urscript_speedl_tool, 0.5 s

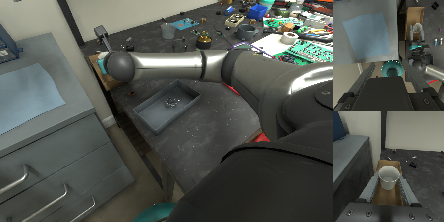R -210 312 477, -48 42 77, 85 0 53, 49. L -285 73 276, 0 100 0, 80 0 59, 80. Camera 376, 0 78 62, 100 0 0

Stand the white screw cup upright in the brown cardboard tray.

speedl(in_tool([-0.040, 0.001, 0.019, 0.00, 0.00, 0.00]), a=5) # right
rq_move(118) # right
speedl(in_tool([0.000, 0.000, 0.000, 0.00, 0.00, 0.00]), a=5) # left
rq_move(0) # left
